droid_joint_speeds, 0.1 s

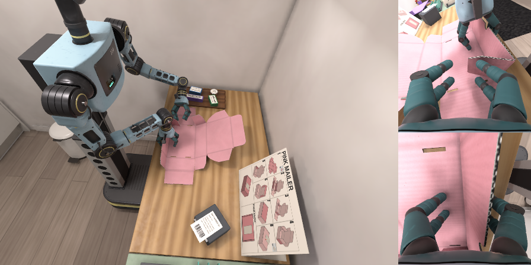R joints -2 -1 -41 95 -3 -94 -139, 318 -13 16, 2 -1 -100, -100 0 -2, 62, tips 19 -39 131, 19 39 131, -19 39 131, -19 -38 130. L joints -6 25 -8 88 86 -76 -26, 373 135 72, 4 -87 -49, -94 14 -32, 39, tips 19 27 131, 19 -28 131, -19 -28 131, -19 28 132. Torso joints 827. Base. Camera 481 -644 950, 1 61 -79, 100 6 6

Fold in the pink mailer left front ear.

[0.00, 0.00, 0.00, 0.00, 0.00, 0.00, 0.00, 0.45, 0.000, 0.000, 0.000, 0.000, 0.000, 0.000, 0.000, 0.000, 0.000, 0.000, 0.000, 0.000, -0.06, -0.07, -0.09, 0.08, -0.09, 0.11, 0.05, 0.65, 0.000, 0.000, 0.000, 0.000, 0.000, 0.000, 0.000, 0.000, 0.000, 0.000, 0.000, 0.000, 0.000, 0.000, 0.000, 0.00]
